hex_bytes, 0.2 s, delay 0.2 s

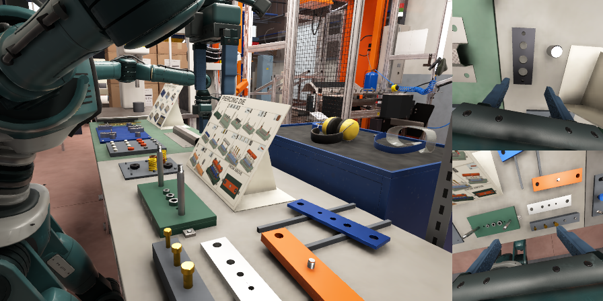R -23 19 521, -1 100 0, 44 1 -90, 110. L -91 236 1192, -1 100 -1, 26 0 -97, 70. Base. Camera 337, 0 25 97, 100 -1 0

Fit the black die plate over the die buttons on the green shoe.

8008008008008008000008277E78C87FD8007815D7800800800
